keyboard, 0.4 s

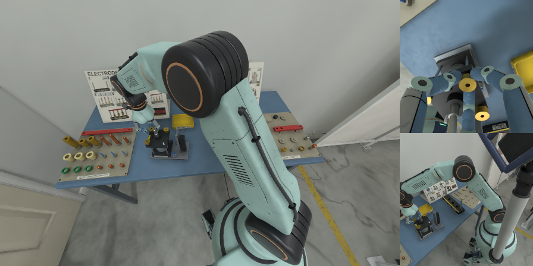R -237 512 390, 0 100 0, 80 -1 60, 20, tips 0 -16 147, 18 5 146, -14 13 146. Base. Head -24 54. Camera 1520, 0 81 58, 100 0 0

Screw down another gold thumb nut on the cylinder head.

> z19 thumb 0 -14 0 index 10 7 1 middle -11 5 1
